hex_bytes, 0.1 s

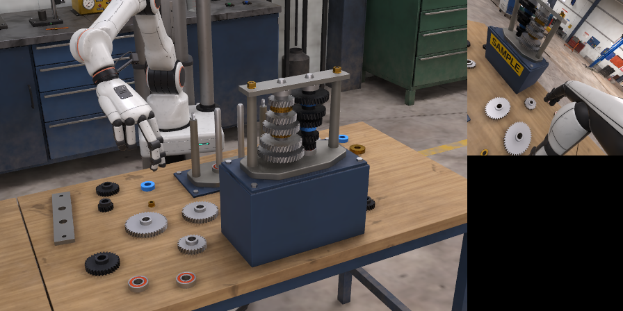R -255 655 1424, 1 100 1, 68 1 -73, 133, tips 21 -11 176, 34 144 178, 9 143 178, -14 57 94, -30 55 85. Base. Camera 1676, -1 43 91, 100 2 0

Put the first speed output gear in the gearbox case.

7F980390C8007FF80D06A800800800800800800800800800800800800800800800800800800
